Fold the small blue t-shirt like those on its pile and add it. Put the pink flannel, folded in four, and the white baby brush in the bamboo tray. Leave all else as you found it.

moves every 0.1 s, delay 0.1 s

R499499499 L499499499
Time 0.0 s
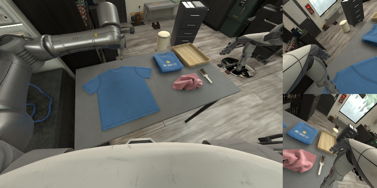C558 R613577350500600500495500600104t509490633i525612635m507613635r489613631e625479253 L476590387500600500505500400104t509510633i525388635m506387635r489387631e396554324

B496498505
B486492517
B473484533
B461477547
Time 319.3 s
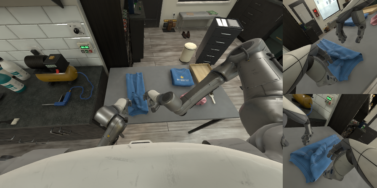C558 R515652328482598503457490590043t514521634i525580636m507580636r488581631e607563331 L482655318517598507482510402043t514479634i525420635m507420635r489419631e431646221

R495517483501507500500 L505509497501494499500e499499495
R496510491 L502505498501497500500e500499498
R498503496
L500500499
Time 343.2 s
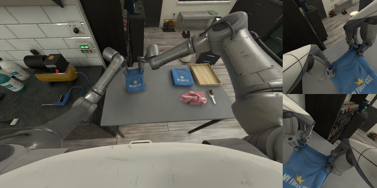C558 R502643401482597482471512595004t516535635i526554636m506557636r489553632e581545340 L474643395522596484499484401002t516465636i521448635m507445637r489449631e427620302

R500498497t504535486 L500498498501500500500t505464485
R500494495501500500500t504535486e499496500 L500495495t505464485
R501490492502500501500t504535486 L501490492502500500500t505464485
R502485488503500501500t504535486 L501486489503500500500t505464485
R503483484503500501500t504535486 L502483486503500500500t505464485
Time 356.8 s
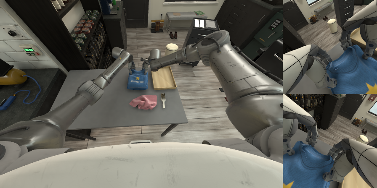C558 R511657413479596483491515598056t513514634i525587635m507587636r489588631e578558340 L484657414518596477477481404056t513486634i525413636m507413636r489412631e438605318

R500500500502500500500 L501499501
R500499501502500500500 L501499501502500499500
L500499501
R500499500 L499499500
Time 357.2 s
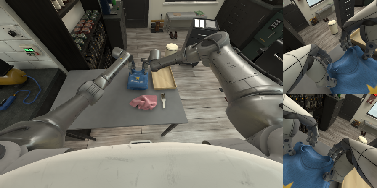C558 R511657414479597486491513599057t513514634i525587635m507587636r489588631e578559340 L484657415518596480477484404056t513485635i525413636m507413636r489412631e439605317

hold
Rt500501499 Lt500499500
Lt500499499
hold
Rt500501500
hold
R500498500 L500498500
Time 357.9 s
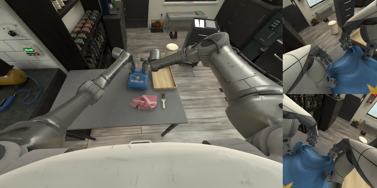C558 R511657414479597486491512599056t513515633i525587635m507587636r489588631e578560340 L484657415519596480477484404056t513485634i525413636m507413636r489412631e439605317

R500497502 L500496502m500500499
R500495505501500500500 L501495505501500500500
R501494507502500500500 L500495507502500500500
R500494508503500500500 L500494509503500499500
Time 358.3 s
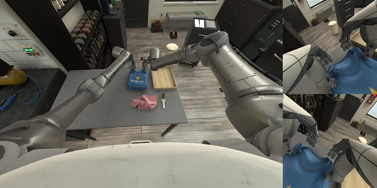C558 R511655417479597487491512599056t513515634i525587635m507587636r489588631e577559340 L484656417519596480477485404055t513485634i525413636m507413635r489412631e440603319

R500495509505500501500 L500494509504500499500m500500501
R500494507505500501500 L500492507505500499500
R501490504504500500500e499499500 L499490504505500499500
R501486501503500500500e500494501 L498486501504499499500
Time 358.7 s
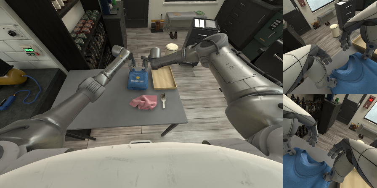C558 R511654420478597492491507599056t513515634i525587635m507587636r489588631e578561340 L485654421520597485477490403055t513485634i525413636m507413636r489412631e440601320

R501483499e501491501 L497484499503500499500
R502482497501501500500e502489501 L497483497503500500500
R502483495t500499500e502489501 L498483495
R503485494500500499500 L498485493501500501500
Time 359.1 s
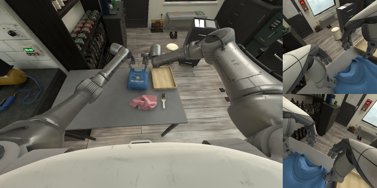C558 R512647421478597495492503600055t513515634i525587635m507587636r489588631e580556340 L484647422520597491477495403055t513485634i525413636m507413636r489412631e437602319

R503486492 L498486492
R502489491 L497489491501500500500
R502491493500500499500 L498491493
R501495495 L499494495
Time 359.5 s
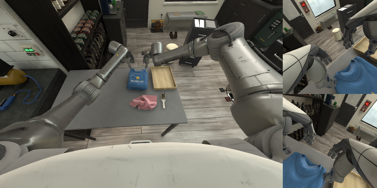C558 R513642419479598495492503600056t513515634i525587635m507587636r489588631e583552340 L483642419520598492477496403055t513485634i525413636m507413636r489412631e434604317

hold
hold
hold
hold
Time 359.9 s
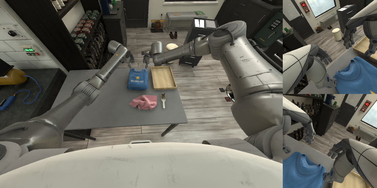C558 R513641418480598495492504600056t513515634i525587635m507587636r489588631e584551339 L483641418520598492477497403055t513485634i525413636m507413636r489412631e433605317

B495500500
B482500500
B466501500
B454501501
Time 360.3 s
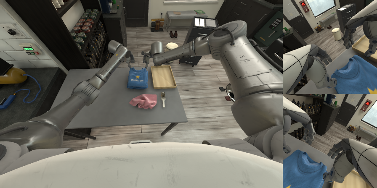C558 R513642417480598494492504600056t513515634i525587635m507587636r489588631e584550338 L483642417520598491477496403055t513485634i525413636m507413636r489412631e433605316

B449501501
B453501501
B465501500
B481500500
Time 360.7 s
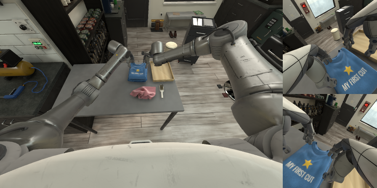C558 R513640419480598495492503600056t513515634i525587635m507587636r489588631e584551344 L483640419520598493477497403055t513485634i525413636m507413636r489412631e433605321

hold
hold
hold
hold
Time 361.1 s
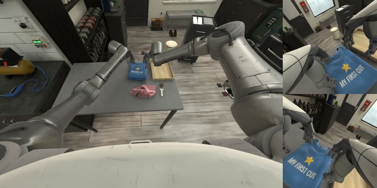C558 R513642418480598494492504600056t513515634i525587635m507587636r489588631e583551339 L483642419520598491477496403055t513485634i525413636m507413636r489412631e434604317

L499495494
hold
hold
hold
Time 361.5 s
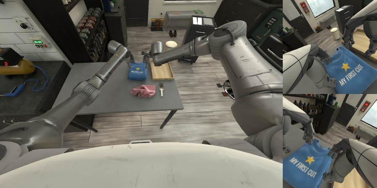C558 R513641418480598495492503600056t513515634i525587635m507587636r489588631e584551340 L482641419520598492477497403055t513485634i525413636m507413636r489412631e433605317

hold
hold
R502498492501499500500t500503500i500498500m500497499r500498500 L499498490501497500500t500498501i500502500m500503500r500502500
R505498486501498499500t501506500i500494500m500494499r500494500 L500498482501493501500t501494501i500506500m500506500r500506500
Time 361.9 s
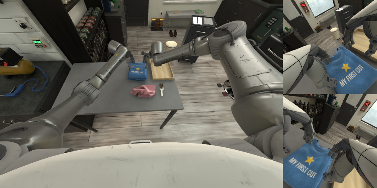C558 R513641418480598495491503600056t513515634i525587635m507587636r489588631e584551339 L482641418520598492478497403055t513485634i525413636m507413636r489412631e433605316

R508499480501496499500t501509501i500491500m500495500r500491500 L500499473501489501500t501495501r500509500
R509498475501494499500t501504500i500495500m500496500r500495500 L502499466501486501500t501496500i500506500m500506500r500505500
R512499470501494499500t500503500i500495500m500496500r500496500 L502500461501484502500t501495500i500506500m500505500r500505500
R513499467502493499500t500500499i500499500m499500500r500497500e524499492 L502499458501482502500t500496499i500503499m500501499
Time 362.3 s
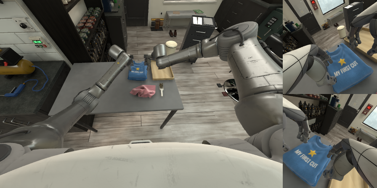C558 R516641409482598496485502599042t514522634i525579635m507581635r489580631e592550337 L483641407520598498495499400042t514479634i525420636m507421636r489420631e431614309

R513500466501493499500t500507499i500496499m500499500 L502499458501481502500t501487497i499508498m500504498e504522477
R512501466501493499500t500499500i500499500m500499500r500500501 L503500459500481502500t500499500i500501500m500501500e499516482
R511505465500492499500i500501500m501500500r500500501 L503503460499481502500t500494499i500504500m500502500e498512487
R511508465500492498500t500508499i500495500m500497500 L503506461499481502500t499505501i501497501m500500501e498508489
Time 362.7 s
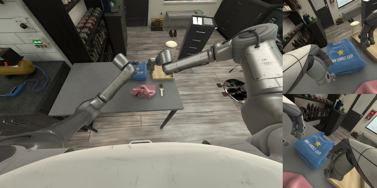C558 R522641396484599497476499597037t514524633i525576635m506579635r489578632e603550333 L483641391517598505522501403031t515472633i524426635m507424635r489423631e431625298

R511512468500492498500t500500501i500500501m500499500r500499500 L504509463498481502500e502507491
R510516472500493498500t500503500i500498500m500498500 L505512465498481502500e503505493
R507519479500494499500t499497501i500503500 L505517469498482502500i500499500e508507492
R504520485500496499500 L505520475498485502500
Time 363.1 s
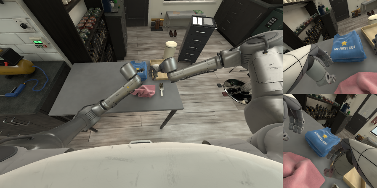C558 R526647384487599496465499594033t515526634i525575635m507577635r489577632e611553329 L485645376513599508548501412035t514475634i525424635m507424635r489423631e431629293

R503518492500497499500 L505522482498489502500
R501515495500498499500 L504521487498492502500
R500509497 L502513493499496501500
hold
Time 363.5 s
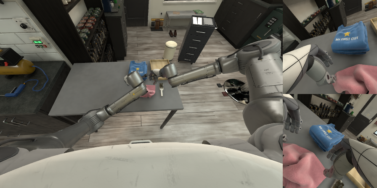C558 R528655380488599496462500592036t514525634i525577635m507577635r489577632e613559327 L487654369510599508561500421035t514475634i525424635m507424635r489423631e436632288

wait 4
L499499499
hold
hold
R498501498500500499500t500497500i500503500m500503500r500503500 L497502499500499500500t500502500i500498500m500498500r500498500
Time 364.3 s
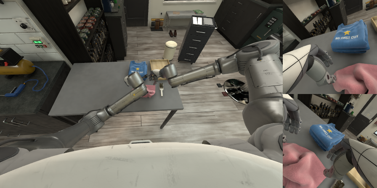C558 R528655381488599496462500592036t514525634i525577635m507577635r489577632e613560327 L487655369510599507561500421035t514475634i525424635m507424635r489423631e436633287

R497504498500501499500t499496500r500504500 L496504500500498500500
R497508498499502499500m500503500 L495507501499497500500t500501500r500499500
R497510499499503499500i500501500 L496510501498497500500
R498512499500503498500 L497513500
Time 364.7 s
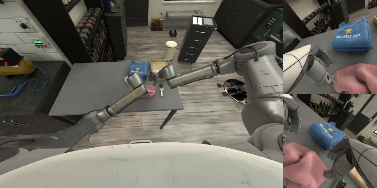C558 R527658380489599495463501593042t514521634i525580635m507580635r489581632e611561328 L485657370509599506564499423038t514477634i525422635m507422635r489421631e436633287

R498514498500502499500 L498513500499498500500
R498514498 L498514499
R500514499 L499514499e498500499
R500513499500501499500 L499514499
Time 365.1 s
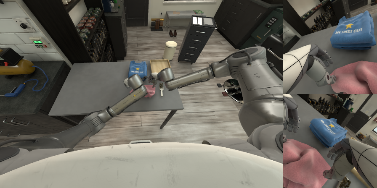C558 R527664380490599495466502594043t514521634i525580635m507580635r489581632e610566328 L485663370509599505565498424038t514477634i525422635m507422635r489421631e437634286

R499512499e493508502 L499512499
R498509499500500500500e494506502 L499509499500500499500
R499506499 L499506499
R500503499 L499503499
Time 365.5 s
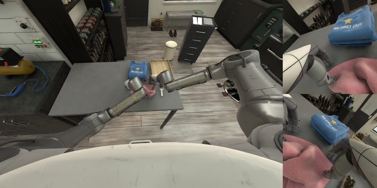C558 R526668380491599494466502594043t514521634i525580635m507580635r489581632e608569328 L485668370509599505565498424038t514477634i525422635m507422635r489421631e437634285

hold
hold
hold
R500500498t501504500i500497500m500497500r500495499 L500500498t500497500i500504500m500504500r500504500
R500500497t501506500i500495500m500496500r500494499 L501500497t501496500i500505500m500505500r500505500
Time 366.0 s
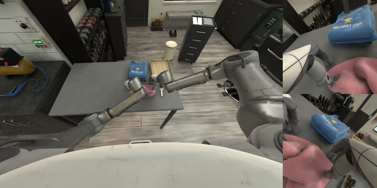C558 R527669380491599494466502594043t514521634i525580635m507580635r489581632e608570328 L485669370510599505565497424038t514476634i525422635m507422635r489422631e437635285

R500500496i500495500m500496500r500494500 L501500497t501496500i500505500m500505500r500505500
R500501496t501505500i500495500m500496500r500495500 L501500498t501496500i500505500m500505500r500505500
R500501497t501505500i500495500m500496500r500495500 L501500498i500505500m500505500r500505500
R501500497t501505500i500495500m500496500r500495500 L501500497t500497500i500505500m500505500r500505500
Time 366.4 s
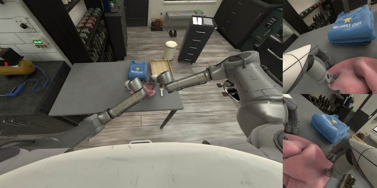C558 R527669380491599494466502594032t515527634i525574635m507575635r489573631e608570328 L485669370510599505565497424027t515472634i525429635m507429635r489428631e437635284

R501501497t501505500i500495500m500496500r500495500 L501500497t500497500i500505500m500505500r500505500
R500501497t501505500i500495500m500496501r500495500 L501500497t500497500i500505500m500505500r500505500
R500500497t501506500i500495500m500496501r500495500 L501500498t500497500i500506500m500505500r500505500
R500501496500500500500t501506500i500494500m500495500r500495500 L501500498t500497501i500506500m500505500r500505500
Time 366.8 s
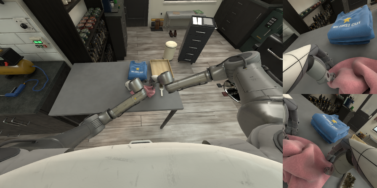C558 R527669379491599494466502594023t515530635i525568636m507570635r489568631e609570328 L486669369510599505565497424018t515468634i525434636m507434635r489434631e437635284

R501501496t501506500i500494500m500494500r500495500 L501500497t501497501i500506500m500506500r500505500
R501501496t501506500i500494500m500494500r500495500 L501500497t501496500i500506500m500505500r500505500
R501501496t501506500i500494500m500494500r500495500 L501500497t501494500i500506500m500506500r500506500
Rt501506500i500494500m500494500r500495500 L501500497t501495500i499507499m500506500r500506500
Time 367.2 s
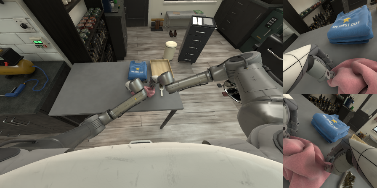C558 R528669378491599494466502594010t516536635i525561636m507564636r489561631e610570327 L487669368510599505565497424007t516464634i525441636m507441636r489440632e438635284

R500501497t501507499i500493499m500494499r500495500 L501500498t501495500i499506499m500506500r500506500
R500501496t501504499i500492498m500494499r500495500 L501501498t501494499m500506499
Rt501503499i499494498m500493499r500495500 Lt501496499i499503499m500502499
Ri499496499 Lt502487496i498507497m499505497
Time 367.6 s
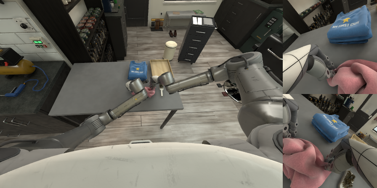C558 R528669377491599494466502594003t516538635i526557636m507558636r489554632e610570327 L487669367510599505565498424001t516463635i525446636m507445637r489448632e438636283

Rt501505499m499498499 Lt503478492i497512495m499507496r500501500
Rt502514496i498492497m499496497 Lt503472490i496515494m499509496
Rt503523492i496487495m499494496 Lt503473489
Rt503529489i496484494m499491496 Lt503473490
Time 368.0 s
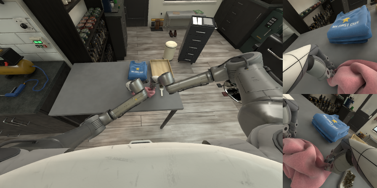C558 R528669377491599494466502594002t516538635i526556636m507557636r489552632e610570327 L487669367510599505565497424000t516462635i523446636m507446636r489449632e438636283

Rt503528489 Lt503473490m499508496
Rt503527489 Lt503474490
R500501499t503528489 L499500499t503473490
R500498499t503528489 L498496499500502500500t503473490
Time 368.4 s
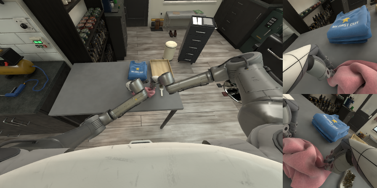C558 R528669377491599494466502594000t517539635i528554636m506557636r489552632e610570327 L487669367510599505565497424000t517461635i521445636m507446636r489449632e438636283

R500495498t503528489 L497492500500503501500t503473490
R499490498501500500500t503528489 L496486501501505501500t503477491i500514494m499507496
R498486498t503528489 L495482500501507500500t502484495i502511496m500505497
R498482497501499500500t503528489 L494481500501509500500t502486496i502510497m500505498e485494507
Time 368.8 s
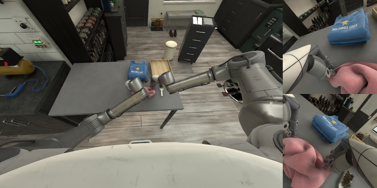C558 R528666376491599495466502594000t517539635i528554636m506557636r489552632e611569326 L486665367509599505561499421000t517461635i522444636m506446636r489449632e436635283

R498481497501499500500t503528489 L494481500501509500500t501486496e484493508
R498482498t503528489 L494483501501509500500t501486496
R499485498501499500500t503528489 L494487501501508500500t502485495
R500487499t503528489e500489502 L495491500500506500500t502485495
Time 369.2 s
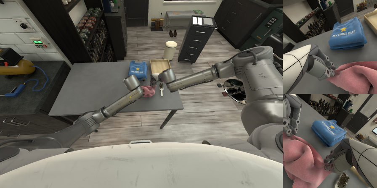C558 R527659376490599496465501594000t517539635i528554636m506557636r489552632e613564326 L484658368510599505550500413000t516461635i526447635m507446636r489449632e430633286

R499490499t503528489 L496494499500505501500t502485495
Rt503528489 Lt502485495
R499498499t503528489 Lt502485495
Rt503528489 Lt502485495
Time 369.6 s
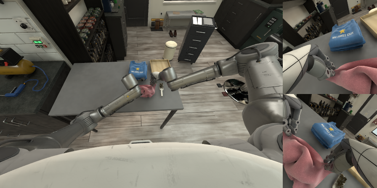C558 R527656376490599496465500594000t517539635i528554636m506557636r489552632e613561327 L483656368509599505545500411000t516461635i526447635m507447636r489449632e427632286

Rt503528489 Lt502485495
R499498499t503528489 L499498499t502485495
R498494498t503528489 L498495499500502500500t502485495
R497488498t503528489 L496492500500504500500t502485495
R495482497t503528489 L494487500500507500500t502485495
R494477497t503528489 L491482500500509500500t502485495
